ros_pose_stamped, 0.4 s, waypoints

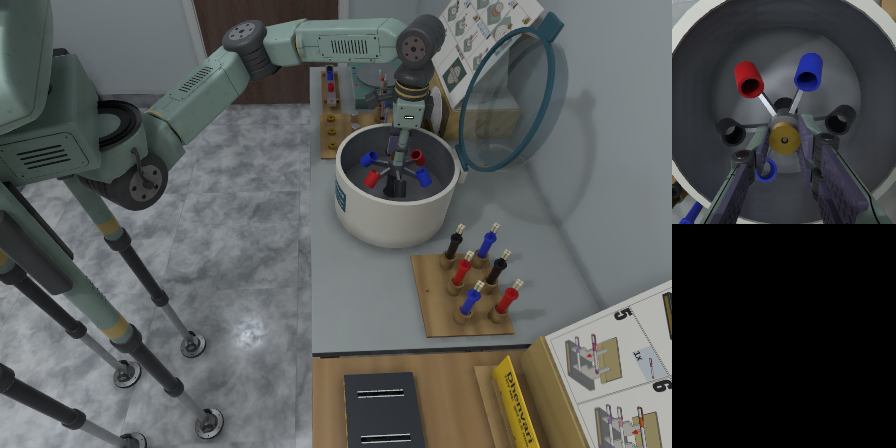R 763 -57 171, -3 0 -100, 45 89 -1, 27. Base. Camera 373 -624 732, 25 59 -77, 92 -38 1
pose: {position: {x: 0.7634, y: -0.0572, z: 0.1713}, orientation: {x: -0.230, y: -0.973, z: 0.003, w: 0.012}}
gripper: {position: 0.0275}
base: {forward: 0.0000, left: 0.0000, turn_left: 0.000}

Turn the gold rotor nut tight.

pose: {position: {x: 0.7634, y: -0.0572, z: 0.1713}, orientation: {x: -0.327, y: -0.945, z: 0.003, w: 0.014}}
gripper: {position: 0.0179}
base: {forward: -0.0001, left: 0.0004, turn_left: 0.000}
